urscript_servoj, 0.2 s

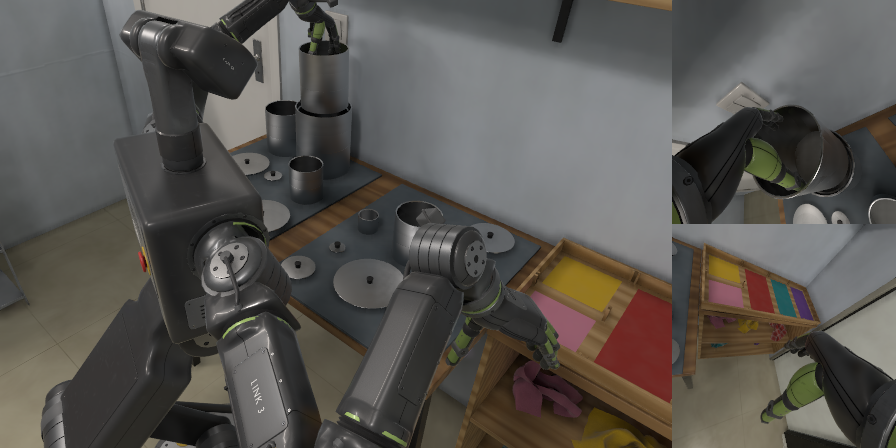R joints 115 104 -79 132 -97 93 -138, 311 -427 1071, 0 0 -100, 96 -29 0, 96, tips 15 -12 123, 21 106 124, 4 106 125, -13 107 122, -28 104 102. L joints 114 65 -81 70 69 -90 27, 525 534 1162, -1 1 -100, -88 -47 0, 96, tips 16 4 125, 23 -111 122, 4 -104 127, -10 -40 66, -22 -39 60. Torso joints 379. Base. Camera -101 -727 1611, 39 71 -59, 89 -46 2
servoj([2.0042, 1.8200, -1.3810, 2.3073, -1.6879, 1.6264, -2.4099]) # right
rq_move(0) # right
set_thumb([0.015, -0.012, 0.123]) # right
set_index([0.021, 0.106, 0.124]) # right
set_middle([0.004, 0.106, 0.125]) # right
set_ring([-0.013, 0.107, 0.122]) # right
set_little([-0.028, 0.104, 0.102]) # right
servoj([1.9923, 1.1324, -1.4203, 1.2160, 1.2075, -1.5781, 0.4751]) # left
rq_move(0) # left
set_thumb([0.016, 0.004, 0.125]) # left
set_index([0.023, -0.111, 0.122]) # left
set_middle([0.004, -0.104, 0.127]) # left
set_ring([-0.010, -0.040, 0.066]) # left
set_little([-0.022, -0.039, 0.060]) # left
set_torso([0.379])
set_base([0.000, 0.000, 0.0000])

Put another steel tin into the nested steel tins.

servoj([1.9663, 1.1575, -1.4250, 1.2602, 1.1975, -1.5639, 0.4860]) # left
set_thumb([0.018, 0.029, 0.116]) # left
set_index([0.024, -0.118, 0.119]) # left
set_middle([0.003, -0.119, 0.122]) # left
set_little([-0.021, -0.039, 0.060]) # left
set_base([0.000, 0.000, -0.0004])
